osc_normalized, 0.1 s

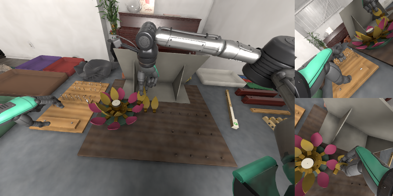R 488 -117 140, -36 25 -90, 73 -53 -43, 0, tips 14 39 124, 25 51 126, 5 52 125, -10 43 56, -22 42 51. L 491 239 96, 33 -26 -91, -71 57 -42, 58, tips 15 -10 124, 24 -84 125, 6 -83 126, -10 -41 66, -21 -39 60. Base. Camera 172 -27 430, 67 -25 -70, -29 -95 6

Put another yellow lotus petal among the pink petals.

[0.047, 0.045, 0.003, -0.005, -0.002, -0.034, 1.00, 0.000, 0.000, 0.000, 0.000, 0.000, 0.000, 0.000, 0.000, 0.000, 0.000, 0.000, 0.000, 0.000, 0.000, 0.000, 0.000, 0.000, 0.000, 0.000, 0.000, 0.000, -0.23, 0.000, 0.000, 0.000, 0.000, 0.000, 0.000, 0.000, 0.000, 0.000, 0.000, 0.000, 0.000, 0.000, 0.000, 0.000, 0.000, 0.000, 0.000]
